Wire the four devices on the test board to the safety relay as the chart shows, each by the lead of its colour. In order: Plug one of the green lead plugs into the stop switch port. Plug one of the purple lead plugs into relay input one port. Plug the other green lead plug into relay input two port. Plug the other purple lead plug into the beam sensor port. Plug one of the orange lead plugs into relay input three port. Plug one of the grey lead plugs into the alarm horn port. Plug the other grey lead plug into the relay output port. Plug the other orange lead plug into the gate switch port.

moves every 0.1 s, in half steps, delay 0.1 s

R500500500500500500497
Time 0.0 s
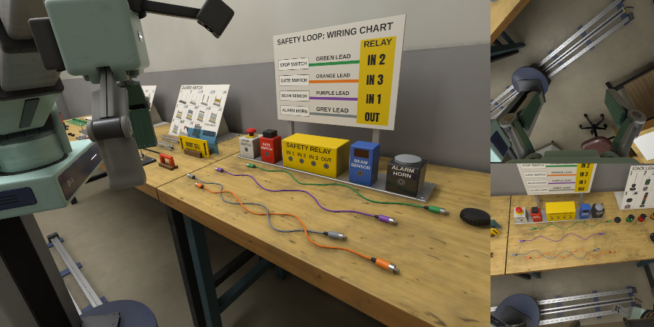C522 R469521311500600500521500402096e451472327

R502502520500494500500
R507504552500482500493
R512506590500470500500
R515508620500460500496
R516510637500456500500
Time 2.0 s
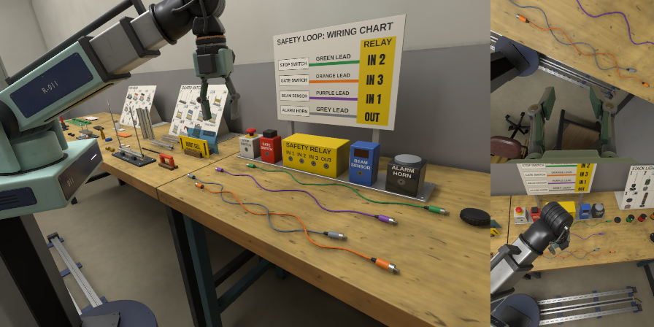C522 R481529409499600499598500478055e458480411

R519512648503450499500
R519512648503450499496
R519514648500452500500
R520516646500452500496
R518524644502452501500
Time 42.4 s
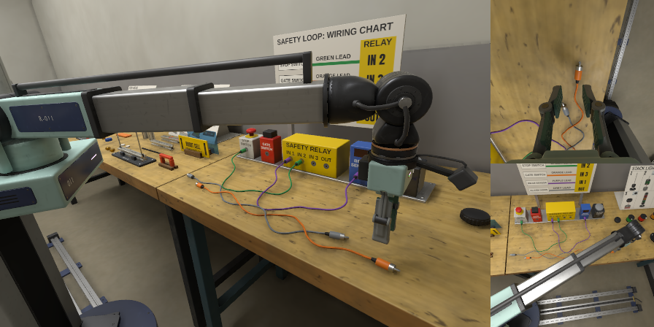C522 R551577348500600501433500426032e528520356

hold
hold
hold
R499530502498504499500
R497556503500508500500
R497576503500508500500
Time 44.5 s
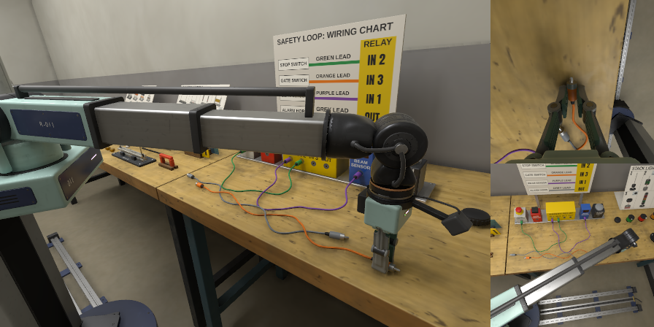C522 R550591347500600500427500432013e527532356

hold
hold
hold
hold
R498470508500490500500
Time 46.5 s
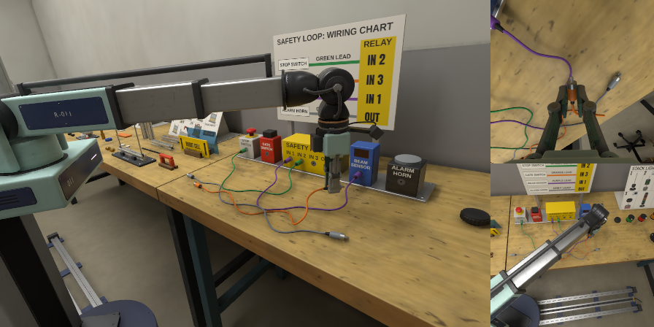C522 R540575398500600500509500400013e515518403

R476500618500448500500
R476500618500446500500
R476500618500446500500
R479502617500446500500
R487510615502448501500
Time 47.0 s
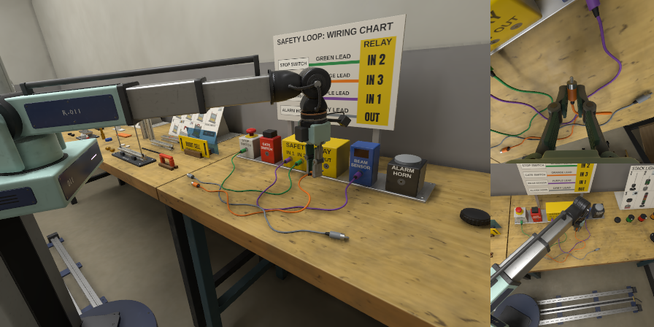C522 R535575421500600499544499410013e510518423

R497522612502450501500
R510536597502454501500
R520544577500462500500
R518534550500476500500
R513520525
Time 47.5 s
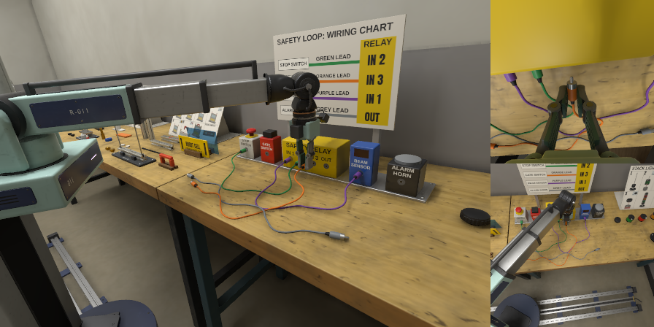C522 R536580441500600500570500428013e511523439

hold
R501502503500498500500
hold
hold
R505500504
R510500509
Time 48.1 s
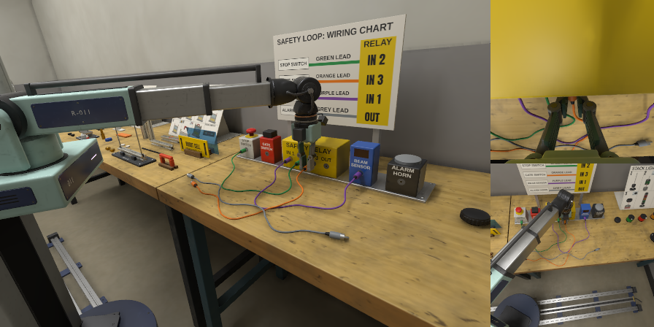C522 R537582443500600500572500431013e512524440

R514500515
R517500518
R519500520
R521500521
R519500519
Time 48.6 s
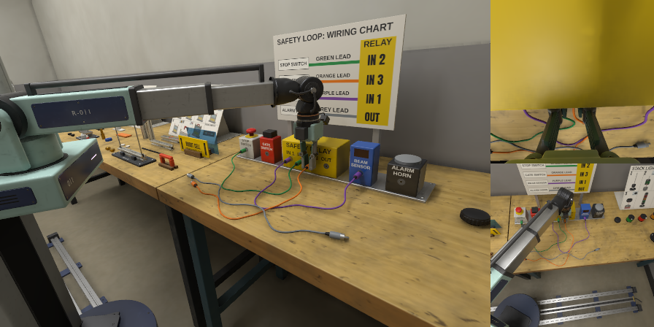C522 R539582445500600499572500431013e515524443

hold
R506500506
R497500497
R495500494
hold
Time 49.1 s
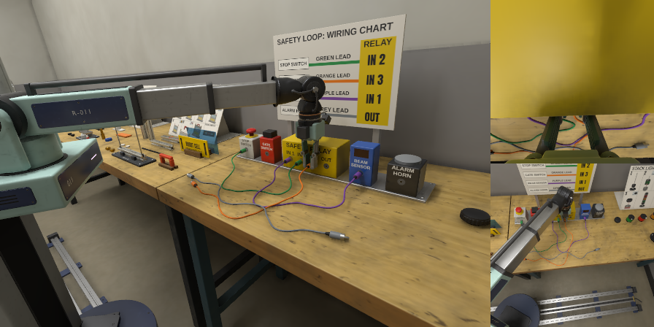C522 R540582446500600499572500431013e515524443

hold
R497500497500500500519
hold
hold
hold
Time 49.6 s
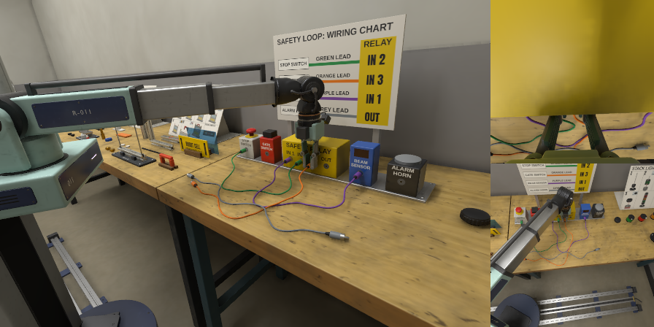C522 R540582446501600500572499431027e515524443

hold
hold
R486476485500504500500
R472454468500510500500
R464438447500524500500
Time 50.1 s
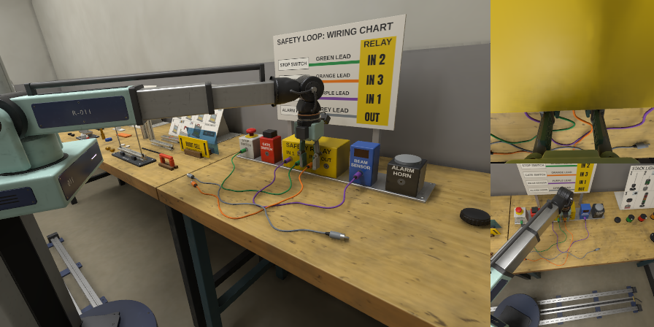C522 R538579444500600500571500430032e513522441

R465440431500536500500
R478458416501546503500
R488476402500550500500
R498490397500552500500
R501498394500552500500
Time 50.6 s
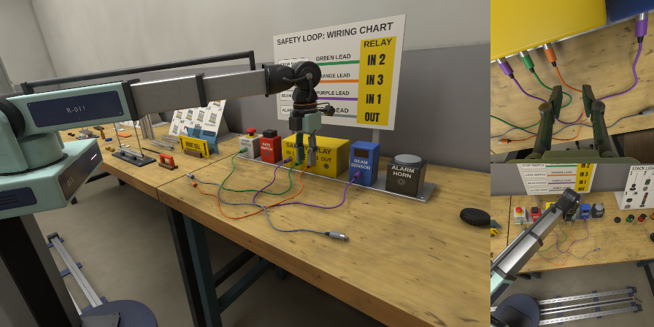C522 R534571428500600500548500412032e509515427

R504500392500554500500
R504500392499554502500
R504500392499552502500
R504500392500552500500
R504502392500552500500
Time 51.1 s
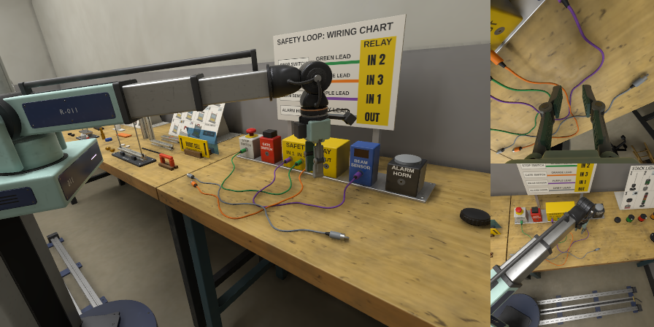C522 R535571406500600500514500401032e510515408

R504504392498552499500
R504506392498552499500
R504510392498552499500
R503516394500552500500
R503522396500552500500
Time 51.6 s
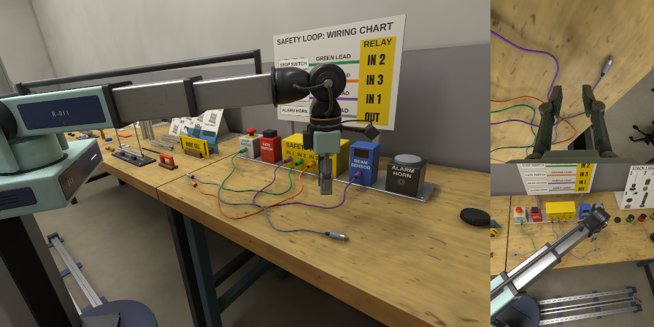C522 R536572385500600500478500402032e511516390

R504526401500550500500
R502526411500546500500
R502520438500532500500
hold
hold
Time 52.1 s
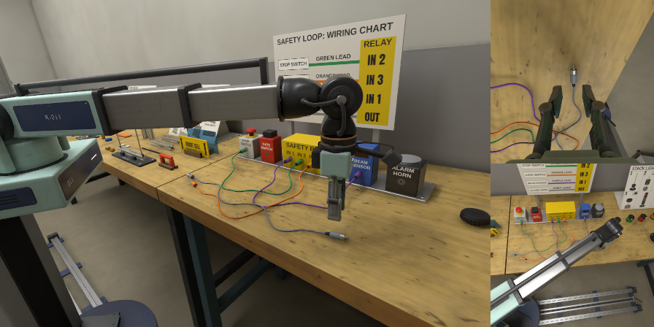C522 R537577370500600501452501412032e512520376

R499502497
hold
hold
R497528503500502500500
R496556505
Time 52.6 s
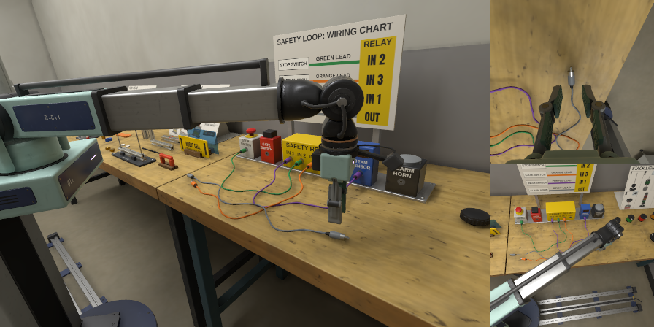C522 R536578369500600500451500413032e512521376

R496576507
R498574506
R497554503
R499532502
R500514500
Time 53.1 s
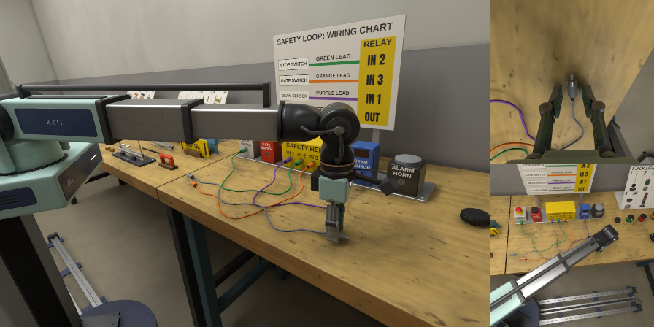C522 R536590370500600500451500413032e512531376

hold
hold
R500500500500500500468
hold
hold
hold
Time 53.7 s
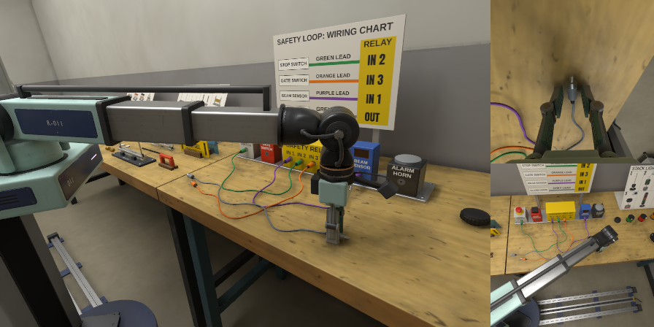C522 R536591370500600500451500413014e512532376

hold
hold
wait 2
R506476502500490500500
R511452505500480500500
R520432510500466500500
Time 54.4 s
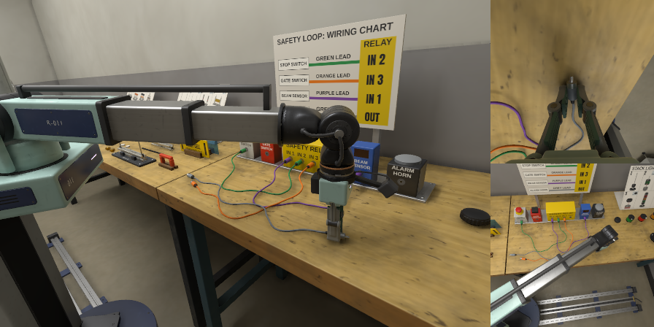C522 R536588370500600500454500411013e512530377

R528428517500458500500
R541436523500452500500
R552448529500448500500
R563464534500448500500
R568478538500448500500
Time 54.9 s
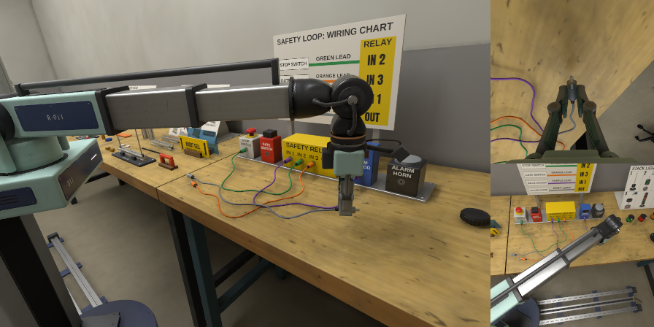C522 R544576375500600500484500401013e520519380

R573490541500448500500
R573496541500448500500
R574498540500448500500
R575500542500448500500
R575500542501450498500
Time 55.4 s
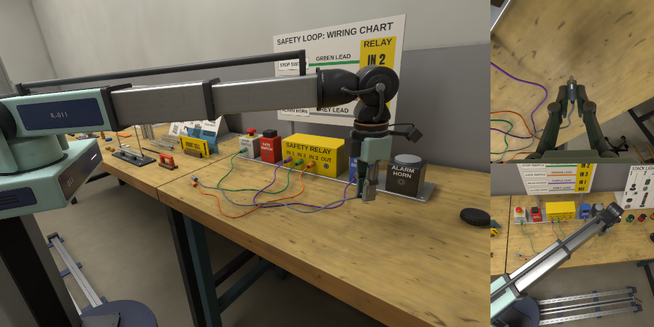C522 R559575383500600500520500402013e534518387

R575500542501450498500
R573502541501448498500
R572506543500448500500
R571516543500448500500
R566524543500450500500
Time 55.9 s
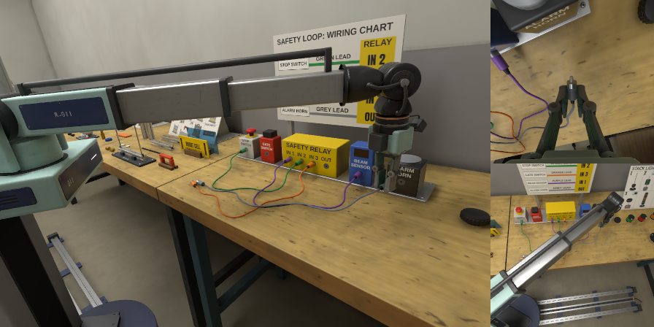C522 R573575391500600500553500415013e549519395

R560534544500454500500
R550538541500460500500
R533530529501474498500
hold
R505506506
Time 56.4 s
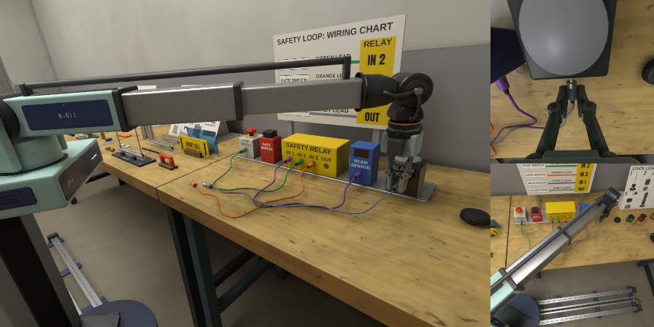C522 R582582399500600500572500430013e557524401

R502502501500498500500
hold
R500500500
hold
hold
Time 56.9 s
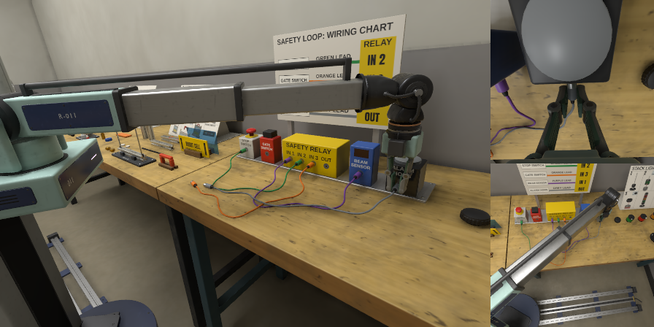C522 R582582399500600500572500431013e558524401

R505498506
R512498510
R516498515
R517498518
R519500520
R521500521
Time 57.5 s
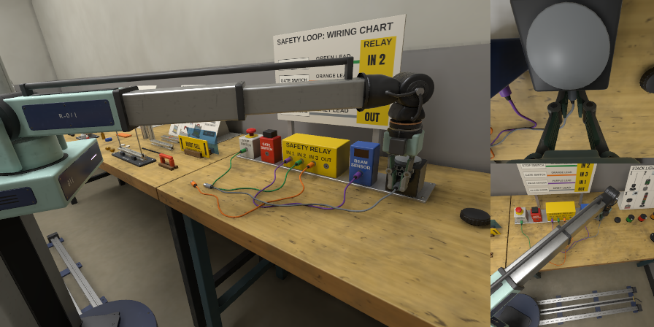C522 R584582401500600500572500431013e560524403

R521500521
R516500515
R508500507
R497500497
R497500495
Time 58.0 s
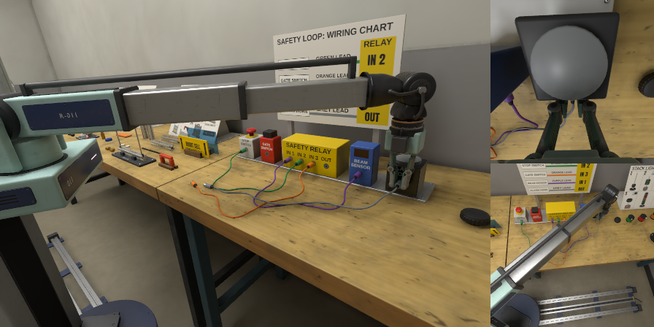C522 R586582402499600500572500431013e561524404

R497500497
hold
hold
R496500499500500500519
hold
hold
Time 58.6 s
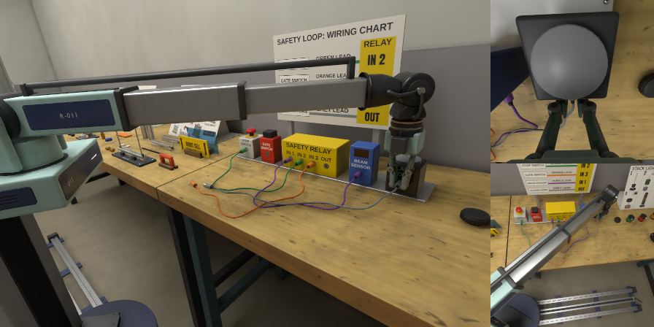C522 R586582402500600500572500431013e561524404

hold
hold
hold
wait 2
R491476489
R479454479
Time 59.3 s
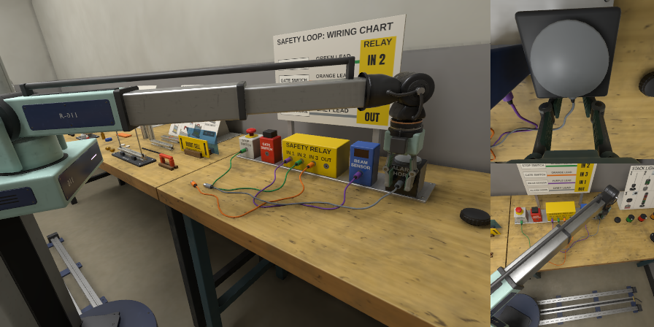C522 R585581402500600500572500431032e560524404

R467438465
R462440461
R470460468
R483478482
hold
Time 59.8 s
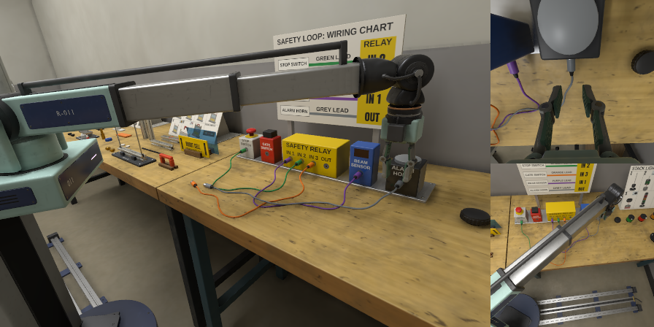C522 R579571396500600500572500431032e554515398

hold
hold
B498503500
B492512500
B483525500
B475538500
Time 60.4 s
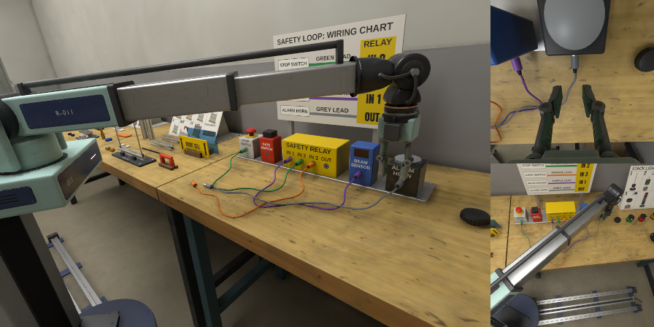C522 R576571399500600500572500431032e550515402

B469546499
B466549499
B468548499
B472543500
B478532500
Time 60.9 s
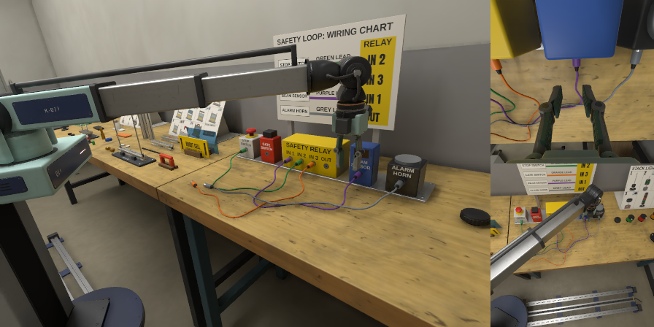C522 R555571419500600500572500431032e530515421

B486519500
hold
hold
hold
hold
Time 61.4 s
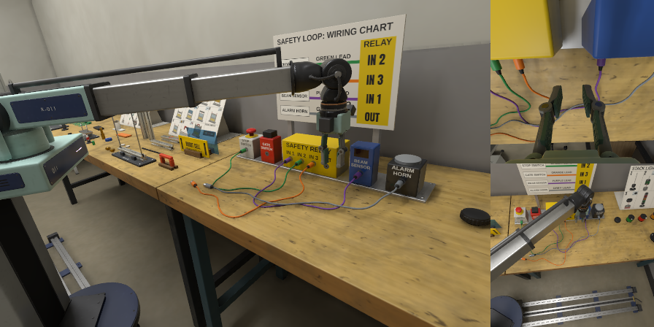C522 R550571422500600500572500431032e525515425

hold
hold
R473502506500486500500
R443504514500472500500
R416506520500458500500
R405504523500452500500
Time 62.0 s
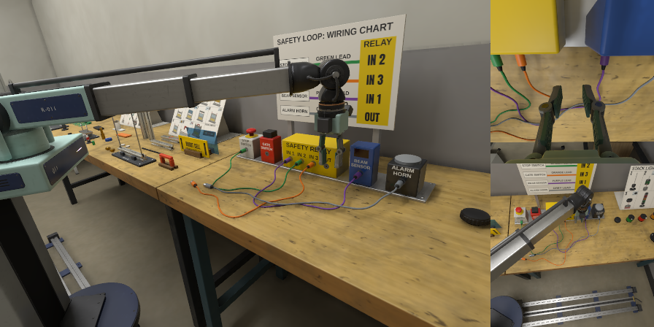C522 R546572423500600500578500437032e519515426

R402506524500450500500
R402506524500450500500
R402506524500450500500
R402506524500448500500
R402506524500448500500
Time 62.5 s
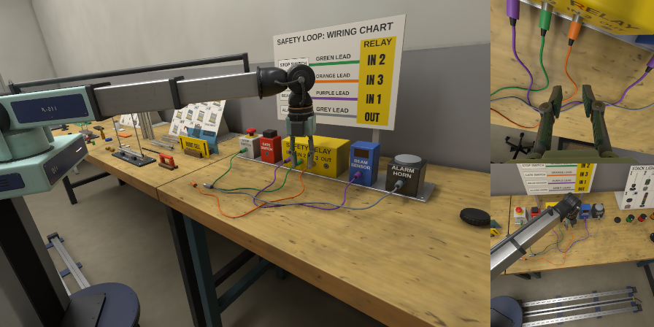C522 R526573428500600500594500467032e499516431

R402506524499448502500
R402506524499450502500
R401506522499450502500
R401506522500450500500
R401506524500450500500
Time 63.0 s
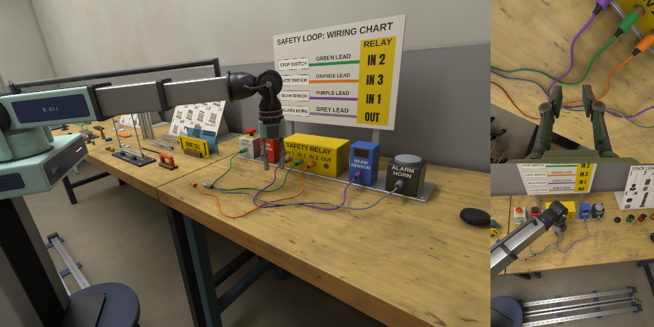C522 R507574433500600500600500501032e480517435

R402506524500450500500
R402506524500450500500
R402506524500450500500
R402506524500450500500
R401506524500450500500
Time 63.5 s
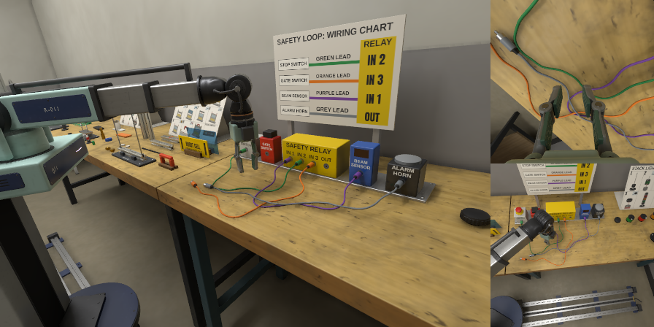C522 R487575437500600500594500535032e460518439

R401506524499448502500
R401506524501448503500
R402506524501450503500
R407506524502452501500
R416506520500456500500
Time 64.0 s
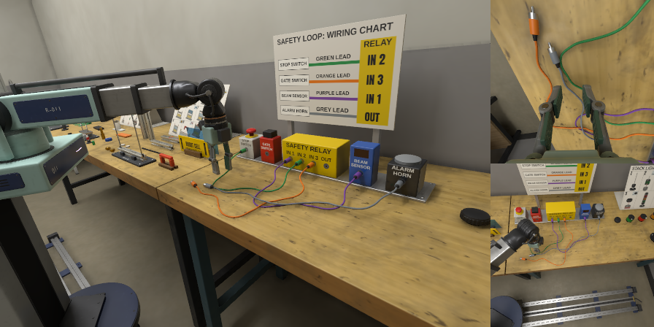C522 R468576442500600500576500565032e441519443

R441504515500468500500
R466504508
hold
hold
hold
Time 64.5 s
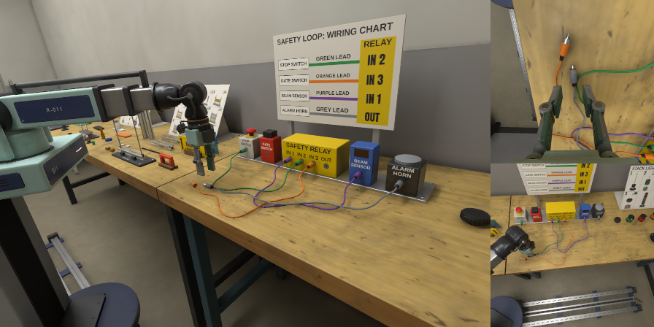C522 R458577444500600500563500577032e433520445

R502526501500500500491
R504552501
R504572501
R504570501
R502552501
